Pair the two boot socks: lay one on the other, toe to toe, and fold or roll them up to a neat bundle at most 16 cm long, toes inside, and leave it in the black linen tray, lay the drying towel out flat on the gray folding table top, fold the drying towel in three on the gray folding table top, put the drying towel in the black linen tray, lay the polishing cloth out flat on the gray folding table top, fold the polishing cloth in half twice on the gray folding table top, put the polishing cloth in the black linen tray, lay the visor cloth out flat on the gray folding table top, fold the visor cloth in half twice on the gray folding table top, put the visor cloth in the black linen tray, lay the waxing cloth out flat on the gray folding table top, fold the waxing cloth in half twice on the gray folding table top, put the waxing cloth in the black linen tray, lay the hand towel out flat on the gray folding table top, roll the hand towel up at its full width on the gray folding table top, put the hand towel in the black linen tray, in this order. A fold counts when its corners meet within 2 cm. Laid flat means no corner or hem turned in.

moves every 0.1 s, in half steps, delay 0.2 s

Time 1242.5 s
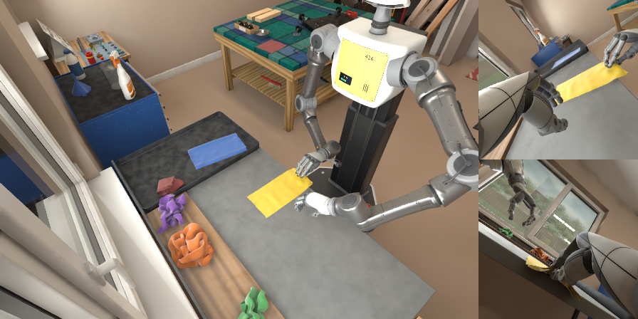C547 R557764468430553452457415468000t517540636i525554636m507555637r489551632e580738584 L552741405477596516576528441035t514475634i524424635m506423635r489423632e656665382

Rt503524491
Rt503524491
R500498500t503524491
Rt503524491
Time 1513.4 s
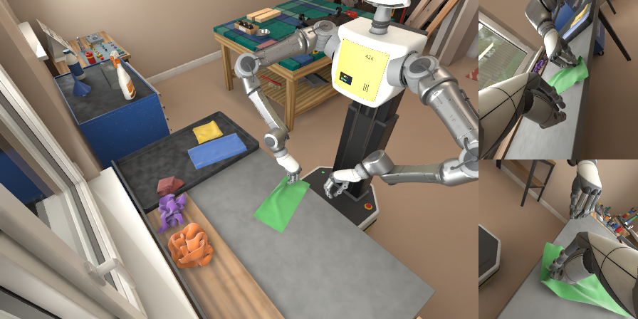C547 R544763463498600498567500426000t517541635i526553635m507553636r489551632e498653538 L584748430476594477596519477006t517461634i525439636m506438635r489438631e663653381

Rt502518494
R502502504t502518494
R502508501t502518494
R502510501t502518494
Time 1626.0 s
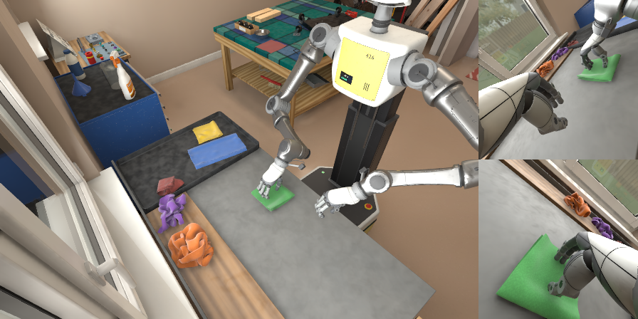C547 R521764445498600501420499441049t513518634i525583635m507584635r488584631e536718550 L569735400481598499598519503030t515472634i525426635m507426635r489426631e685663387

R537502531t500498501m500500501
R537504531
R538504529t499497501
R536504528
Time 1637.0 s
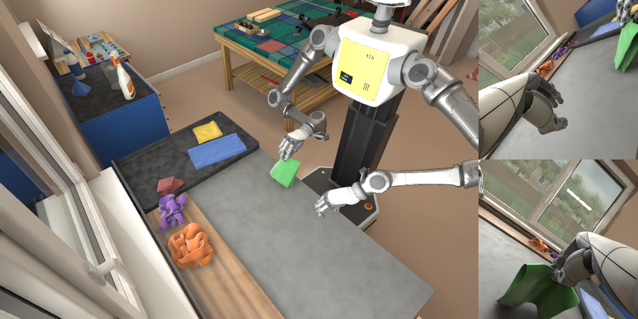C547 R535733470449579466436439454000t516539635i526554636m506555636r488552632e540724578 L569735400481598499598519503030t515472634i525426635m507426635r489426631e684663387

R434458514506504492500t502521493
R432464516507504490500t502521493
R430468517507504490500t502521493e457466509
R429472518506504492500t502521493
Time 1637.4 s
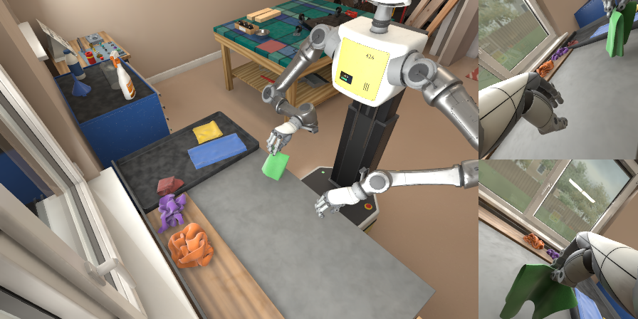C547 R522724472454584471430445453000t517539635i526554636m506555636r488552632e532718579 L569735400481598499598519503030t515472634i525426635m507426635r489426631e684663387

R426476522506504492500t502521493
R422480524507504490500t502521492
R421480522506504492500t502521492e462458522
R433484519505502493500t502521492
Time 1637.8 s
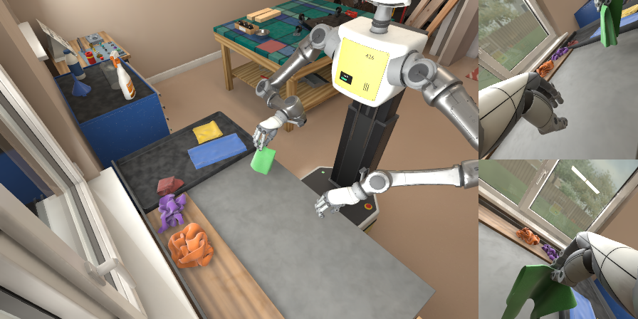C547 R507719475460588476425453453000t516539635i526554636m506555636r488552632e523711582 L569735400481598499598519503030t515472634i525426635m507426635r489426631e685663387

R451488517503502495500t502521493
R475492512t502521493
Rt502521493
Rt502521493
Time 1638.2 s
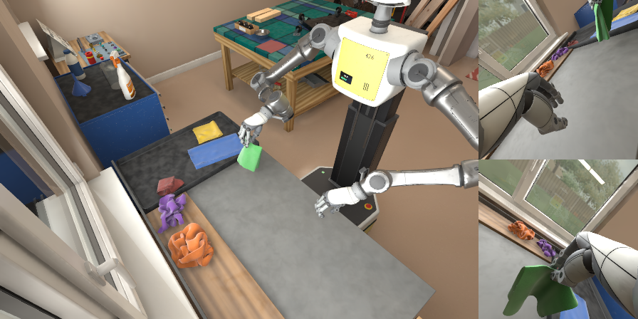C547 R493716479464591481422460452000t517539635i526554636m506555636r488552632e517704587 L569735400481598498598519503030t515472634i525426635m507426635r489426631e685663387

R502500501t502521493
Rt502521493
Rt502521492 B502499500
Rt502521492 B508494500
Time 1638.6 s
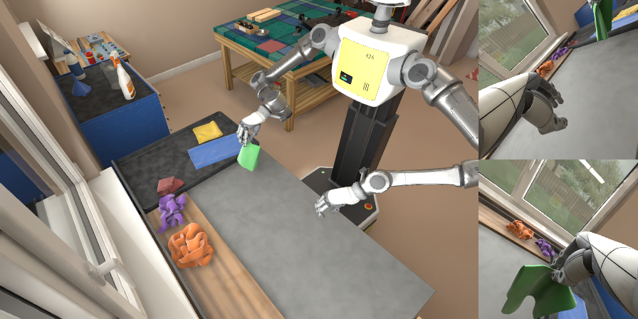C547 R492716479464591481422460452000t516539635i526554636m506555636r488552632e517704587 L569735400481598498598519503030t515472634i525426635m507426635r489426631e685663387

Rt502521493 B519487500
Rt502521493 B530480500
R490504503500500497500t502521493 B540473500
Rt502521493 B547468500
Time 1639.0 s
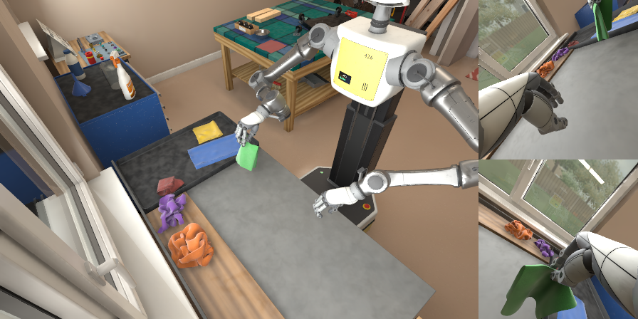C547 R488715479464591481422459452000t517539635i526554636m506555636r488552632e512704587 L566734400480598498598520503030t515472634i525426635m507426635r489426631e680663386

Rt502521493 B551465500
Rt502521493 B552464500
Rt502521492 B551465500
Rt502521492 B548468500
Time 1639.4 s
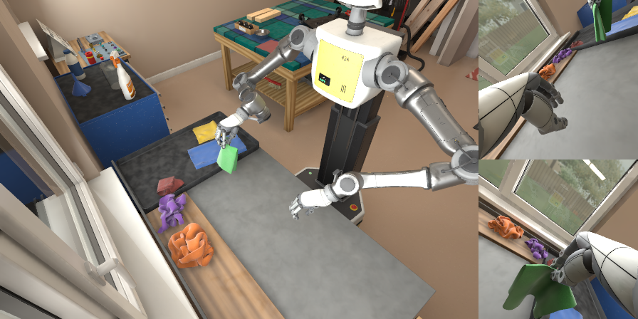C547 R464716478465592481422460452000t517539635i526554636m506555636r488552632e490704586 L541735399481598499598519503030t515472634i525426635m507426635r489426631e657663386

Rt502521493 B541472500
Rt502521493 B532478500
Rt502521493 B522485500
Rt502521493 B511493500
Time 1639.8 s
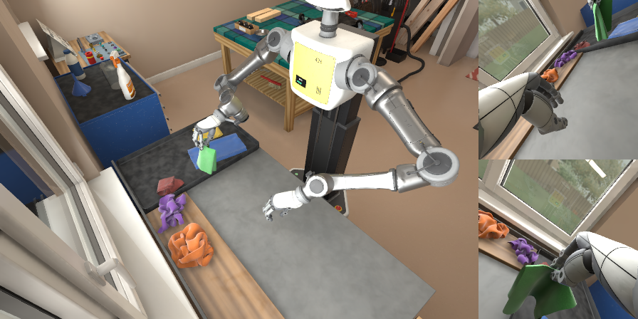C547 R440716477465592481422460452000t517539635i526554636m506555636r488552632e465704585 L517735399481598498598519503030t515472634i525426635m507426635r489426631e633663385

Rt502521493
Rt502521493
Rt502521492
Rt502521492
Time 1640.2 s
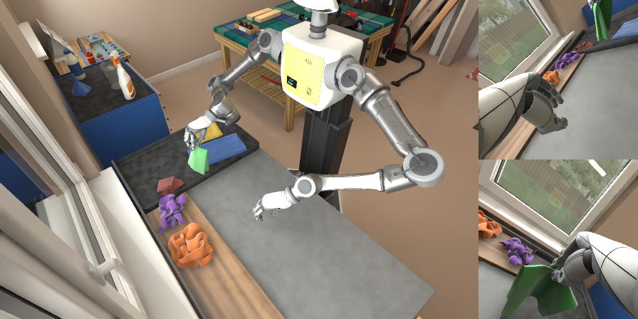C547 R433716478465592481422460452000t517539635i526554636m506555636r488552632e458704585 L510735399481598498598519503030t515472634i525426635m507426635r489426631e626663385

Rt502521492
Rt502521493
Rt502521493
Rt502521493
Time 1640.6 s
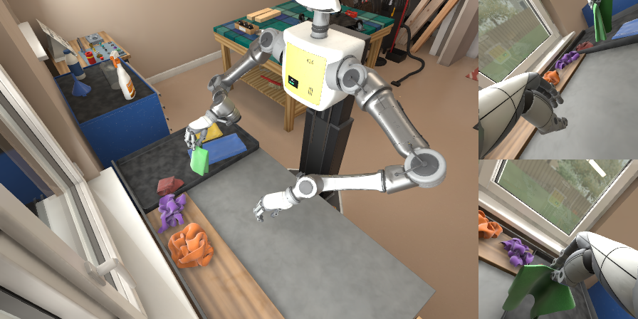C547 R433716477465592481422460452000t517539635i526554636m506555636r488552632e458704585 L510735398481598499598519503030t515472634i525426635m507426635r489426631e626663385

Rt502521493
Rt502521493
Rt502521493
Rt502521493
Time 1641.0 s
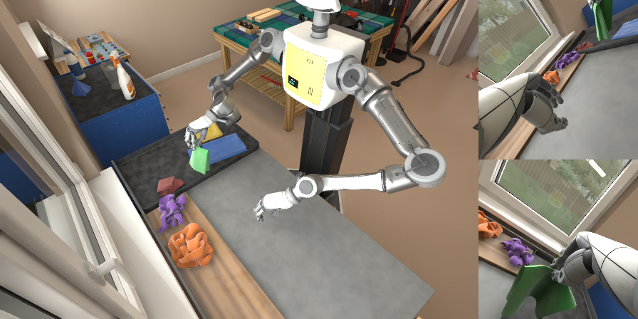C547 R433716477465592481422460452000t517539635i526554636m506555636r488552632e458704585 L510735398481598498598520503030t515472634i525426635m507426635r489426631e626663385

Rt502521493
Rt502521492
Rt502521492
Rt502521492
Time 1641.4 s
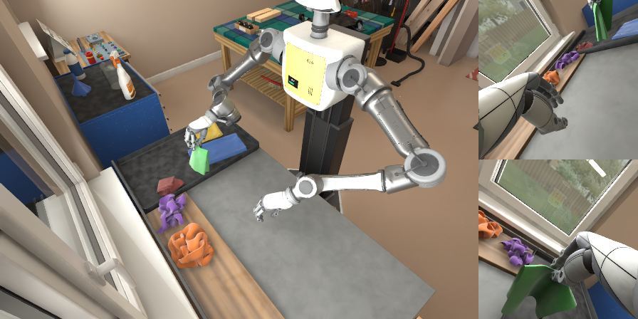C547 R433716477465592481422460452000t517539635i526554636m506555636r488552632e458704585 L510735398481598498598519503030t515472634i525426635m507426635r489426631e626663385

Rt502521493
Rt502521493
Rt502521493
Rt502521493
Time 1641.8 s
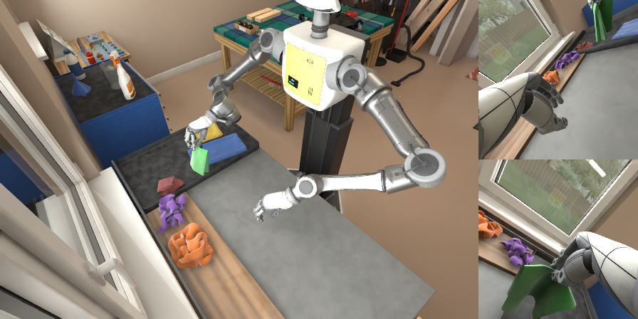C547 R433716477465592481422460452000t517539635i526554636m506555636r488552632e458704585 L510735398481598498598519503030t515472634i525426635m507426635r489426631e626663385

Rt502521493
Rt502521493
Rt502521493
Rt502521492
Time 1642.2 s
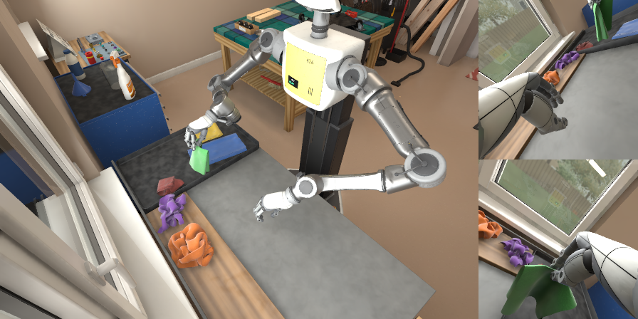C547 R433716477465592481422460452000t517539635i526554636m506555636r488552632e458704585 L510735398481598498598519503030t515472634i525426635m507426635r489426631e626663385

Rt502521492
Rt502521493
Rt502521493
Rt502521493
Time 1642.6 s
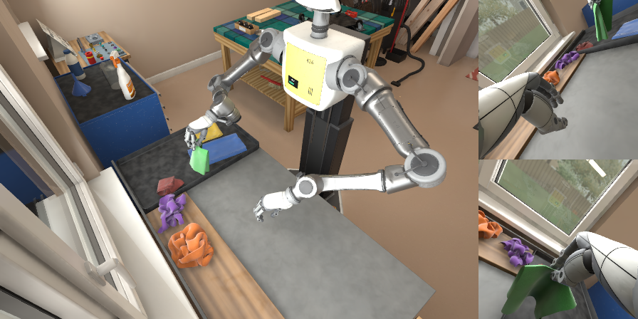C547 R433716477465592481422460452000t517539635i526554636m506555636r488552632e458704585 L510735398481598498598519503030t515472634i525426635m507426635r489426631e626663385

Rt502521493
Rt502521493
Rt502521493
Rt502521492
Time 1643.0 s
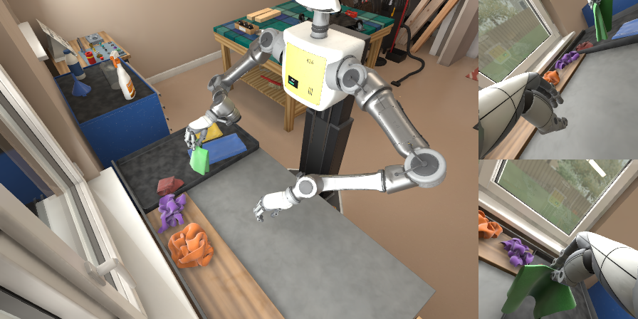C547 R433716477465592481422460452000t517539635i526554636m506555636r488552632e458704585 L510735398481598498598519503030t515472634i525426635m507426635r489426631e626663385

Rt502521492
Rt502521493
R497498505t502521493
R486498510t502521493
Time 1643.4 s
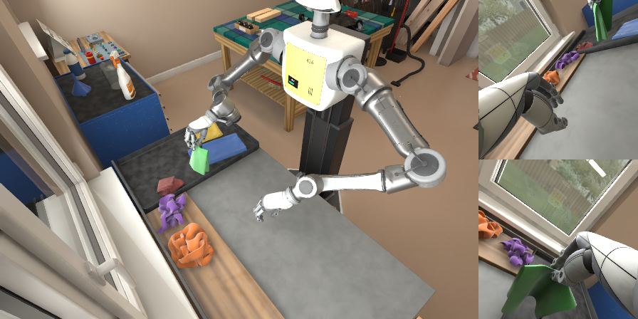C547 R433716477465592481422460452000t517539635i526554636m506555636r488552632e458704585 L510735398481598498598519503030t515472634i525426635m507426635r489426631e626663385

R471498514t502521493
R460498516t502521493
R452498520t502521493
R449496520t502521492
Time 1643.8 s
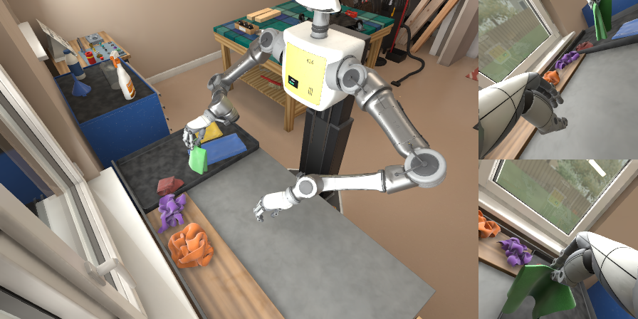C547 R430716478465592481422460452000t517539635i526554636m506555636r488552632e458703587 L510735398481598498598519503030t515472634i525426635m507426635r489426631e626663385

R450496519501500498500t502521492
R451498517t502521493e486476517
R453498518500502500500t502521493
R452500520t502521493
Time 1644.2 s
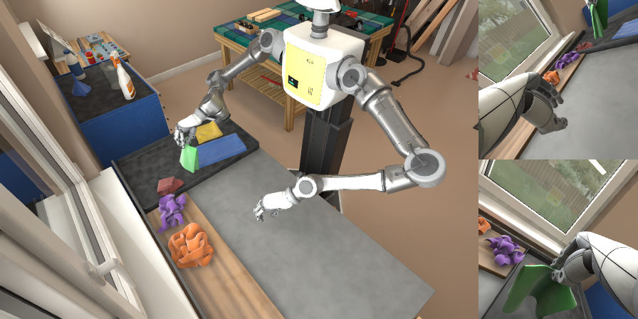C547 R419716482466592481421461452000t517539635i526554636m506555636r488552632e456699592 L510735399481598498598519503030t515472634i525426635m507426635r489426631e626663385

R453500518t502521493
R451498517500500500500t502521493
R450496516t502521493
R450498516t502521492e488478506
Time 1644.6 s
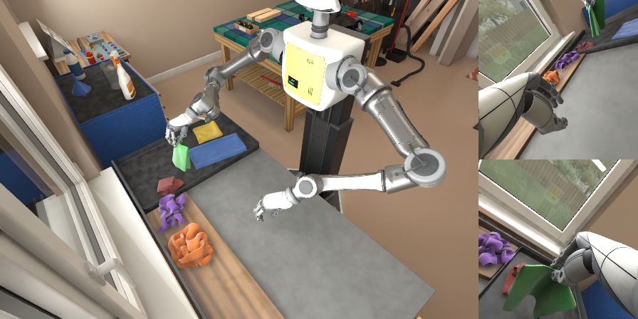C547 R409716485466592482421461453000t517539635i526554636m506555636r488552632e454695595 L510735398481598498598519503030t515472634i525426635m507426635r489426631e626663385

R450500516500500500500t502521492
R451498514t502521492
R451496514500502500500t502521493
R452498513t502521493
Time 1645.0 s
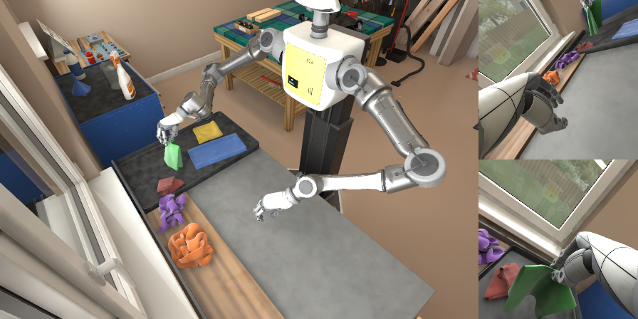C547 R398716488466592482421462452000t517539635i526554636m506555636r488552632e452690597 L510735398481598498598519503030t515472634i525426635m507426635r489426631e626663385

R451500510t502521493
R451500510500500500500t502521493
R453500511t502521493
R452498513500500500500t502521493
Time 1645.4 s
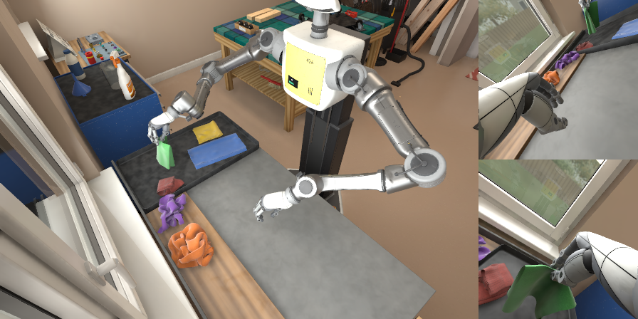C547 R387716490466593483420462453000t517539635i526554636m506555636r488552632e450688597 L510735399481598498598519503030t515472634i525426635m507426635r489426631e626663385

R450500512t502521493
R446498511500500500500t502521492
R444502510501498498500t502521492
R441504510t502521493e482478480
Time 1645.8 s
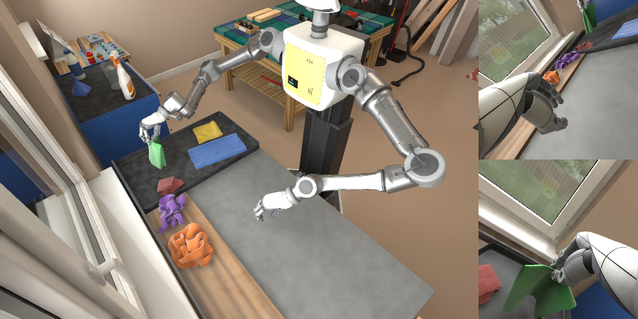C547 R376717492467593483420463452000t517539635i526554636m506555636r488552632e448685595 L510735399481598498598519503030t515472634i525426635m507426635r489426631e626663385

R438504508500498500500t502521493
R438506508500498500500t502521493
R453506504500498500500t502521493
R479500502t502521493
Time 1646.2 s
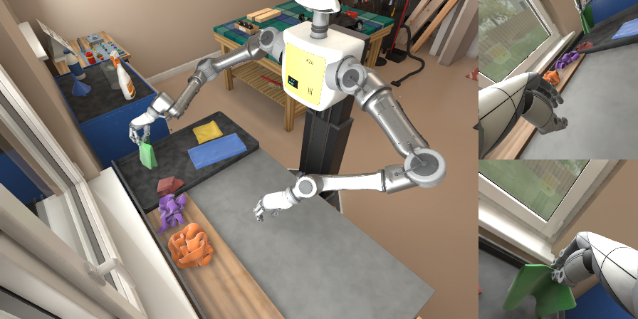C547 R363718493468593483420464451000t517539635i526554636m506555636r488552632e445681591 L510735399481598498598519503030t515472634i525426635m507426635r489426631e626663385

Rt502521493
R503496502t502521492
Rt502521492
Rt502521493
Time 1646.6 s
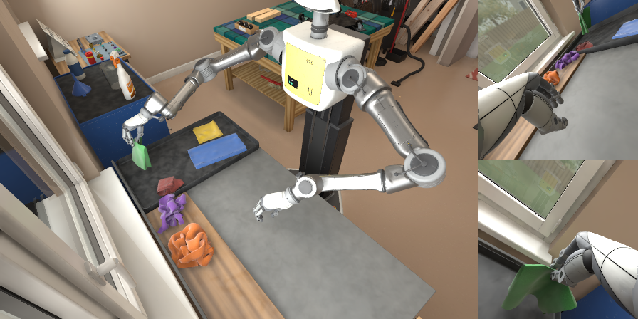C547 R357719493469594483421465450000t517539635i526554636m506555636r488552632e443680588 L510735399481598498598519503030t515472634i525426635m507426635r489426631e626663385

R502500501t502521493
R503502500t502521493
R503500500t502521493
Rt502521493
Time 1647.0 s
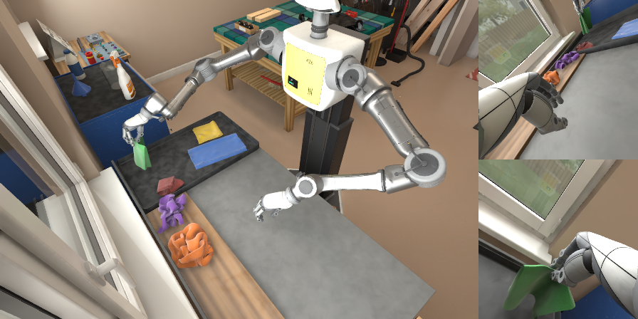C547 R357719493469593483421465450000t517539635i526554636m506555636r488552632e443680588 L510735399481598498598519503030t515472634i525426635m507426635r489426631e626663385

Rt502521493
Rt502521492
Rt502521492
R492500501t502521493
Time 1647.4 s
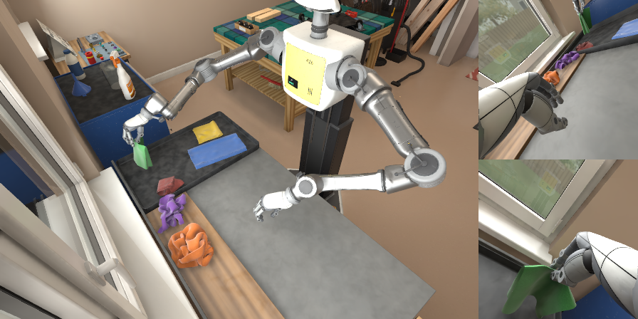C547 R357719493469593483421465450000t517539635i526554636m506555636r488552632e444680588 L510735399481598498598519503030t515472634i525426635m507426635r489426631e626663385

R471506504501498498500t502521493
R458512505t502521493
R456514503t502521493
R463514501500498500500t502521493
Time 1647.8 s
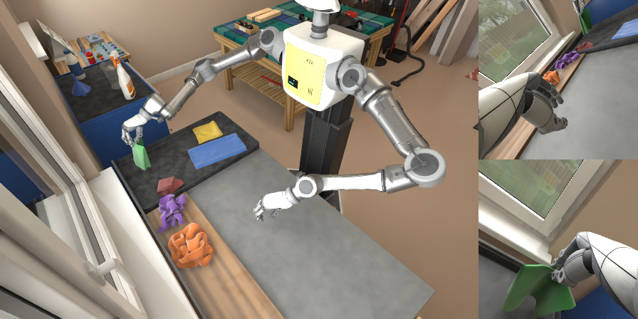C547 R354720493469594483421465450000t517539635i526554636m506555636r488552632e443679586 L510735399481598498598519503030t515472634i525426635m507426635r489426631e626663385

R471516499t502521493
R481522499500498500500t502521492
R490536498500496500500t502521492
R498544499t502521492
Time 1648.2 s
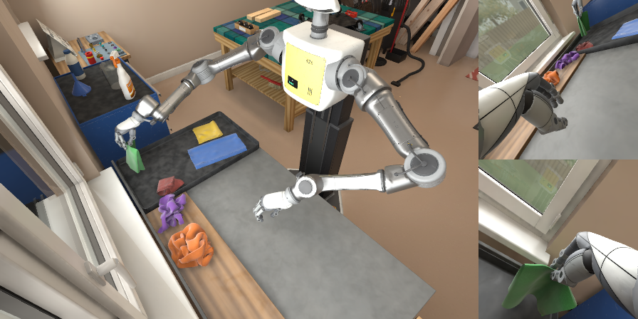C547 R346724493470594483421466448000t517539635i526554636m506555636r488552632e441678579 L510735399481598498598519503030t515472634i525426635m507426635r489426631e626663385

R508544506499496502500t502521493
R521540515498496503500t502521493
R532536525497496505500t502521493
R538534529497496505500t502521493
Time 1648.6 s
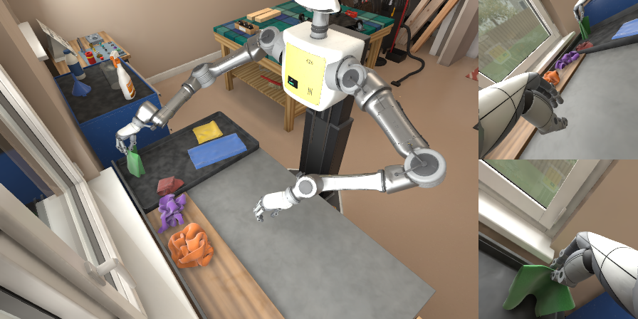C547 R345733492471594482423466446000t517539635i526554636m506555636r488552632e442681576 L510735398481598498598519503030t515472634i525426635m507426635r489426631e626663385

R538534529497498505500t502521493
R536534525497498505500t502521493
R536534523497498505500t502521493
R536532523497500505500t502521492
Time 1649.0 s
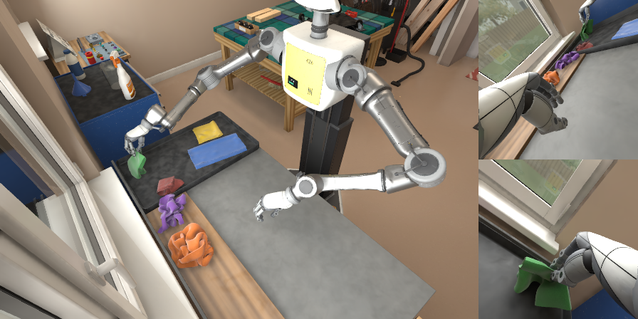C547 R351740498468593480425462445000t516539635i526554636m506555636r488552632e448689584 L510735399481598498598519503030t515472634i525426635m507426635r489426631e626663385

R536532525497500505500t502521492
R536530525495500504500t502521493
R536532525494500505500t502521493
R534534524495500507500t502521493
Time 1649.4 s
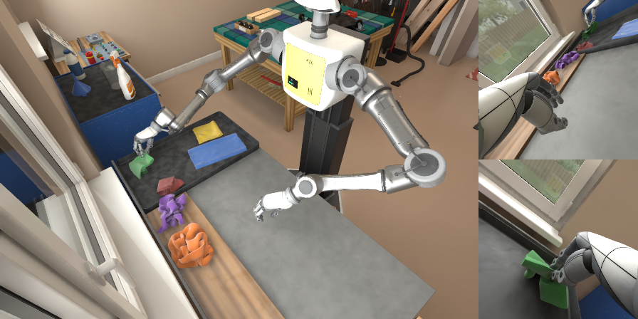C547 R358747503465591477427458446000t517539635i526554636m506555636r488552632e455699590 L510735399481598498598519503030t515472634i525426635m507426635r489426631e626663385

R534534524495500507500t502521493
R534532524495500507500t502521493
R536532525495500507500t502521493
R533528526497500505500t502521492
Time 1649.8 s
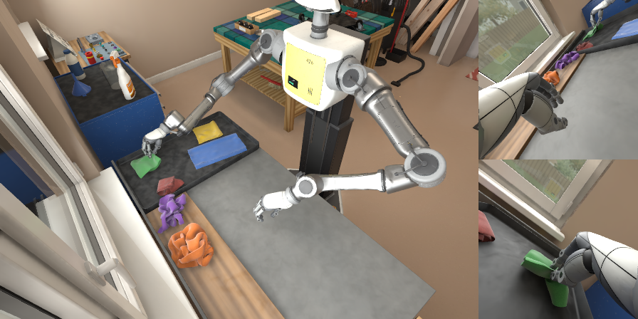C547 R365754508461589474429454447000t516539635i526554636m506555636r488552632e465708594 L510735399481598498598519503030t515472634i525426635m507426635r489426631e626663385

R528520522497500505500t502521492
R518512515t502521493
R510504507t502521493
R503500502t502521493
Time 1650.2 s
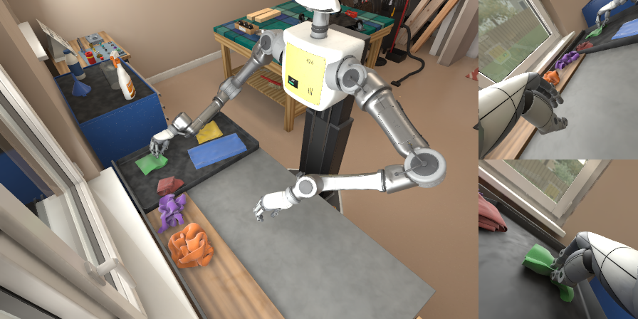C547 R372760513458586472431450448000t517539635i526554636m506555636r488552632e475716597 L510735399481598498598519503030t515472634i525426635m507426635r489426631e626663385

Rt502521493
Rt502521493
Rt502521493
Rt502521493
Rt502521492
Rt502521492
Rt502521493
Rt502521493
Rt502521493
R502496501t502521493
R498486499501500498500t502521493
R495472497505500493500t502521493e463464518
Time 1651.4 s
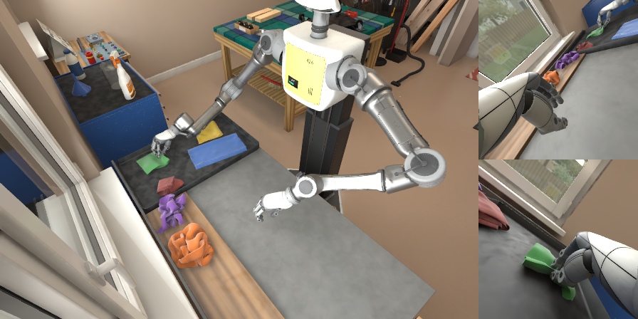C547 R373761513458586472431449449000t516539635i526554636m506555636r488552632e476717597 L510735399481598498598519503030t515472634i525426635m507426635r489426631e626663385

R491454496507500490500t502521493
R486444495509498487500t502521492
R482440490512496484500t502521492
R480438486511496484500t502521492
